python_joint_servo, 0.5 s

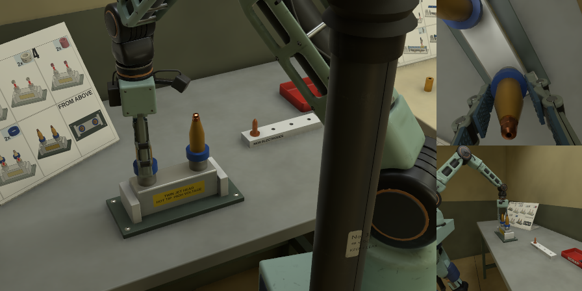R joints -49 36 -21 95 17 51 112, 465 290 128, 0 1 -100, -100 2 0, 46. Torso joints 404. Base. Camera -476 335 775, 82 -17 -55, -21 -98 -2
arm.servo_j([-0.853, 0.631, -0.370, 1.666, 0.290, 0.895, 1.957])
arm.gripper.move(0.046)
torso.move(0.404)
base.move(0.000, 0.000, 0.000)

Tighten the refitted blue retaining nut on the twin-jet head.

arm.servo_j([-0.988, 0.685, -0.577, 1.649, 0.448, 0.953, 2.741])
arm.gripper.move(0.036)
